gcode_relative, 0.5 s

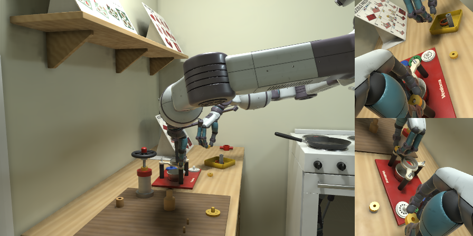R 686 -349 144, 0 0 -100, 61 79 0, 17, tips 22 39 153, 34 77 155, 9 76 154. L 731 -76 116, -2 -1 -100, -40 92 0, 16, tips 21 -40 153, 34 -77 154, 9 -76 154. Base. Camera 281 1089 457, 37 -92 -12, -93 -37 -1

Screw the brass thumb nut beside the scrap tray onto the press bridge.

T1 G91 G1 X0.0 Y0.0 Z0.0 A0.0 B0.0 C0.0 S2.4
T2 G91 G1 X3.3 Y0.9 Z-1.3 A0.1 B-2.0 C-42.5 S1.9
